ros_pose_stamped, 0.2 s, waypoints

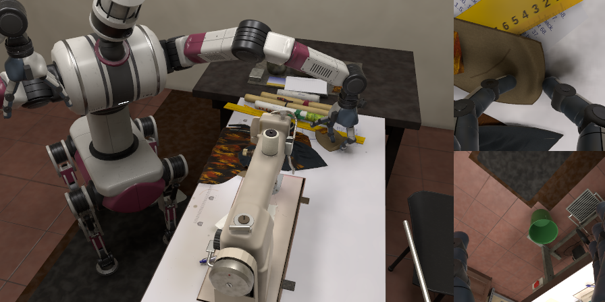R 400 -250 1033, 0 0 -100, 0 100 0, 126, tips 0 -75 145, 23 74 147, 0 74 147, -23 74 147. L 666 582 781, -3 -1 -100, 100 5 -3, 26, tips 0 23 145, 23 -103 129, 0 -21 147, -23 -103 129. Camera 1491 -300 1649, -68 39 -62, 49 87 0
right_pose: {position: {x: 0.4001, y: -0.2497, z: 1.0329}, orientation: {x: 0.001, y: -1.000, z: 0.001, w: 0.000}}
right_gripper: {position: 0.1261}
right_thumb: {thumb_x: 0.0000, thumb_y: -0.0754, thumb_z: 0.1451}
right_index: {index_x: 0.0230, index_y: 0.0737, index_z: 0.1467}
right_middle: {middle_x: 0.0000, middle_y: 0.0737, middle_z: 0.1467}
right_ring: {ring_x: -0.0230, ring_y: 0.0737, ring_z: 0.1467}
left_pose: {position: {x: 0.6661, y: 0.5818, z: 0.7806}, orientation: {x: -0.689, y: -0.725, z: 0.013, w: 0.009}}
left_gripper: {position: 0.0262}
left_thumb: {thumb_x: 0.0000, thumb_y: 0.0228, thumb_z: 0.1451}
left_index: {index_x: 0.0230, index_y: -0.1027, index_z: 0.1289}
left_middle: {middle_x: 0.0000, middle_y: -0.0211, middle_z: 0.1467}
left_ring: {ring_x: -0.0230, ring_y: -0.1027, ring_z: 0.1289}

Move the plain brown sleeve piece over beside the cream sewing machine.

right_pose: {position: {x: 0.4001, y: -0.2496, z: 1.0329}, orientation: {x: 0.001, y: -1.000, z: 0.001, w: 0.000}}
right_thumb: {thumb_x: 0.0000, thumb_y: -0.0753, thumb_z: 0.1451}
right_index: {index_x: 0.0230, index_y: 0.0736, index_z: 0.1468}
right_middle: {middle_x: 0.0000, middle_y: 0.0736, middle_z: 0.1468}
right_ring: {ring_x: -0.0230, ring_y: 0.0736, ring_z: 0.1468}
left_pose: {position: {x: 0.6660, y: 0.5819, z: 0.7807}, orientation: {x: -0.689, y: -0.725, z: 0.013, w: 0.009}}
left_gripper: {position: 0.0178}
left_thumb: {thumb_x: 0.0000, thumb_y: 0.0178, thumb_z: 0.1451}
left_index: {index_x: 0.0230, index_y: -0.1033, index_z: 0.1288}
left_middle: {middle_x: 0.0000, middle_y: -0.0161, middle_z: 0.1466}
left_ring: {ring_x: -0.0230, ring_y: -0.1033, ring_z: 0.1288}
